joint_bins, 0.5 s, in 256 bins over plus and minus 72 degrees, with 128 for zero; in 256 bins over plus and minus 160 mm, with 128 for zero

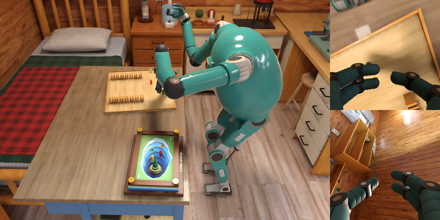R joints 45 24 67 114 -56 83 96, 380 -382 1189, 40 73 56, -88 12 47, 20, tips 0 -20 145, 12 18 147, -12 18 147. L joints 99 55 -64 116 -89 95 152, 425 99 901, -1 1 -100, 36 93 0, 15, tips 0 17 130, 12 -16 131, -12 -16 131. Torso joints 415. Base. Camera 375 1360 1765, 2 -78 -62, -100 -3 0

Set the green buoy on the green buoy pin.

128 128 128 128 128 128 128 42 128 128 128 128 128 128 128 128 128 131 118 126 123 126 129 130 32 128 128 128 128 128 128 128 128 128 128 128 128 128
